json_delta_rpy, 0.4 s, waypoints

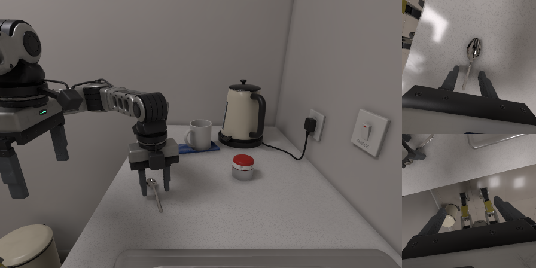R 341 10 1061, 0 0 -100, 0 -100 0, 110. L 510 139 935, 0 1 -100, 93 36 0, 45. Camera 607 -348 1275, 3 93 -37, 100 -2 2

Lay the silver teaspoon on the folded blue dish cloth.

{"right": {"position": {"x": 0.1, "y": 0.0, "z": -0.1}}, "left": {"position": {"x": 0.0, "y": 0.0, "z": -11.0}}}
